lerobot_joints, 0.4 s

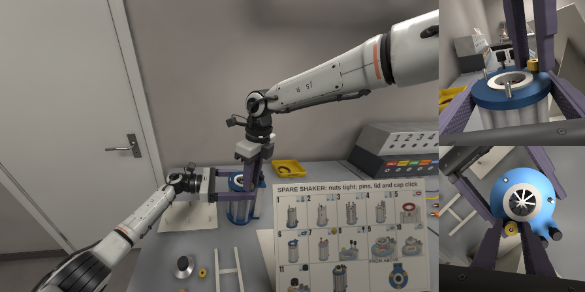R joints 134 8 -147 81 -31 64 172, 516 -120 196, 0 0 -100, 68 -74 0, 30. L joints 48 6 -39 54 -60 66 -87, 552 -122 164, -4 -100 0, -100 4 -1, 100. Torso joints 400. Base. Camera 161 -4 536, 87 -4 -48, -4 -100 0
{"right_j1.pos": 134.4, "right_j2.pos": 7.5, "right_j3.pos": -146.8, "right_j4.pos": 80.9, "right_j5.pos": -31.1, "right_j6.pos": 64.4, "right_j7.pos": 172.3, "right_grip.pos": 24, "left_j1.pos": 48.0, "left_j2.pos": 6.0, "left_j3.pos": -39.2, "left_j4.pos": 54.4, "left_j5.pos": -59.8, "left_j6.pos": 65.9, "left_j7.pos": -87.3, "left_grip.pos": 78, "t1.pos": 400.0, "forward.pos": 0.0, "left.pos": 0.0, "turn_left.pos": 0.0}

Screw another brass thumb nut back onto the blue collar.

{"right_j1.pos": 134.9, "right_j2.pos": 7.5, "right_j3.pos": -146.4, "right_j4.pos": 80.3, "right_j5.pos": -30.9, "right_j6.pos": 65.6, "right_j7.pos": 172.1, "right_grip.pos": 23, "left_j1.pos": 47.8, "left_j2.pos": 6.2, "left_j3.pos": -39.1, "left_j4.pos": 54.8, "left_j5.pos": -59.8, "left_j6.pos": 65.4, "left_j7.pos": -86.9, "left_grip.pos": 71, "t1.pos": 400.0, "forward.pos": -0.1, "left.pos": 0.0, "turn_left.pos": 0.0}
